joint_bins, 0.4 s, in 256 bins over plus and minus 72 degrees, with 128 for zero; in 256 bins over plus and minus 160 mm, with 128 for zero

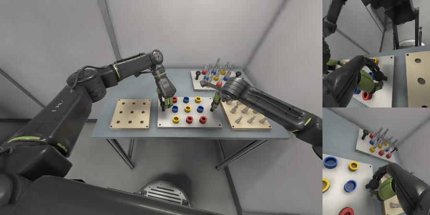R joints 70 42 -76 103 39 -84 76, 553 -192 79, 0 0 -100, 96 -29 0, 32, tips 15 22 125, 24 70 126, 6 68 125, -9 42 56, -22 41 51. L joints 81 18 -85 56 118 -92 -98, 507 74 81, 0 0 -100, 71 71 0, 32, tips 16 -23 124, 24 -71 125, 7 -69 125, -10 -43 56, -22 -42 51. Torso joints 437. Base. Camera 101 13 551, 62 12 -77, 18 -98 0

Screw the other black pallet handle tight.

135 141 121 117 175 177 38 103 128 128 128 128 129 128 128 130 128 127 127 133 128 127 133 129 154 121 171 116 182 205 98 127 128 128 128 128 128 128 126 128 128 129 131 127 128 130 128 128 128 128
